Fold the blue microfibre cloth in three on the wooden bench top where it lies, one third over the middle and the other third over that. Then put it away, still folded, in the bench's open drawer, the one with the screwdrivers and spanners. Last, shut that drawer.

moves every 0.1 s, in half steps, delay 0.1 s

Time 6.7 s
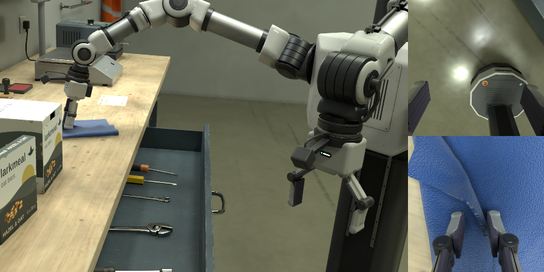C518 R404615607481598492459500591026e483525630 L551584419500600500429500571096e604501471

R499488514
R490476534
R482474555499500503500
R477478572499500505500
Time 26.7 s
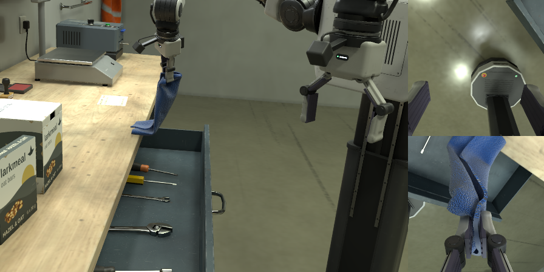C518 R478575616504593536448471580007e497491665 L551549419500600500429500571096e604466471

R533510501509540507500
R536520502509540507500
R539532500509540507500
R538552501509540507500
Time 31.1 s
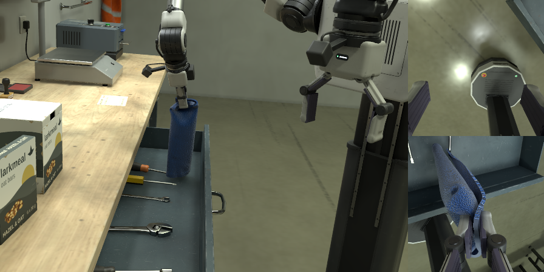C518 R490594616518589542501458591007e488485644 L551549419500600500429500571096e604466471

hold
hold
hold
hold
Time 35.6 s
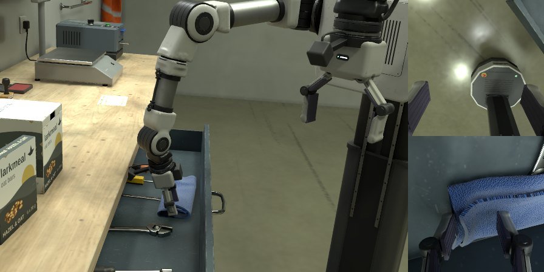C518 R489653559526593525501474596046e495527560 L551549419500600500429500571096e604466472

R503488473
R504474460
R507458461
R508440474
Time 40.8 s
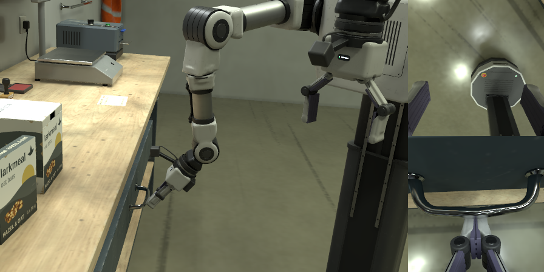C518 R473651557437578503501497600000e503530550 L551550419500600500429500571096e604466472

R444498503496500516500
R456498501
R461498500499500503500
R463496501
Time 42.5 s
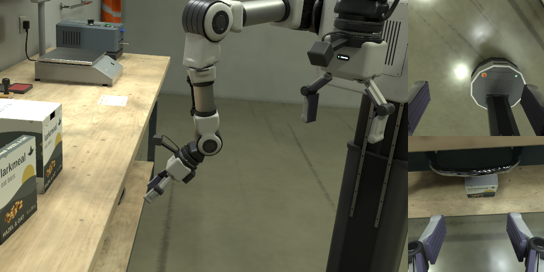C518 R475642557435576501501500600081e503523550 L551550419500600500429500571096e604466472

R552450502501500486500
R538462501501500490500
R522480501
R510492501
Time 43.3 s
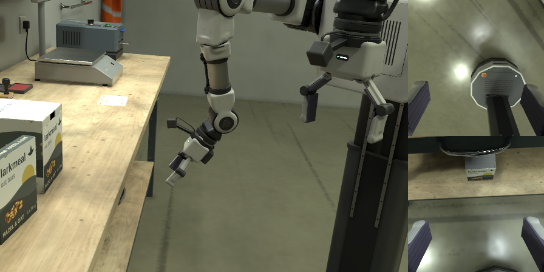C518 R486631556442582501501500600096e509509545 L551549419500600500429500571096e604466472

hold
hold
hold
hold
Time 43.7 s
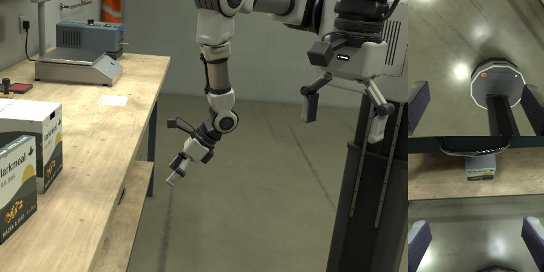C518 R486631556442582501501500600096e509509545 L551549419500600500429500571096e604466472

hold
hold
hold
hold
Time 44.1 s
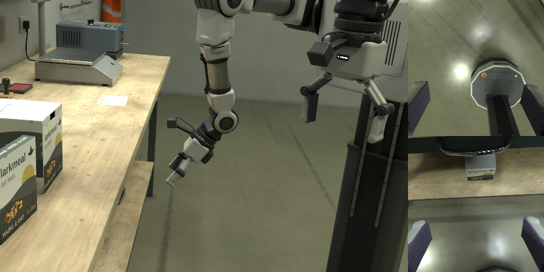C518 R486631556442582501501500600096e509509545 L551549419500600500429500571096e604466472

hold
hold
hold
hold
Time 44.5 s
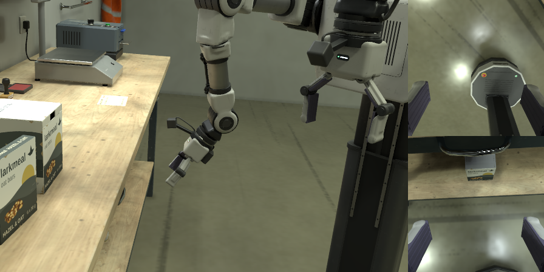C518 R486631556442582501501500600096e509509545 L551549419500600500429500571096e604466472

done
